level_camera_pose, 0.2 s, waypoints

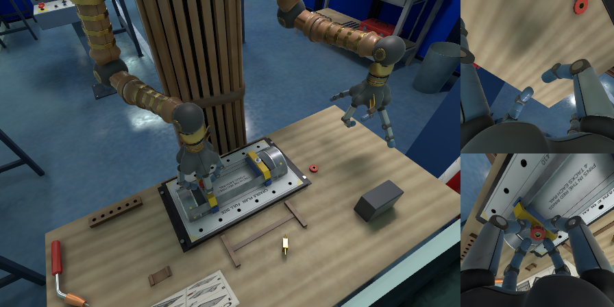R -139 701 493, -1 100 -2, 44 -1 -90, 45, tips 0 -32 179, 32 0 179, 0 32 179, -32 -1 179. L 441 660 709, 0 100 0, -90 0 -43, 31, tips 0 26 162, 146 0 157, 0 -25 163, -145 0 158. Base. Camera 813, -5 75 66, 100 6 0
R465675373499600498544499410045t500500500i500500500m500500500r500500500 L610665427500600500410500457031t500500500i500500500m500500500r500500500 B500500500

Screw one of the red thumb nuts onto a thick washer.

R465675373500600498577499436044r499500500 L610665427500600500409500457032m500500499
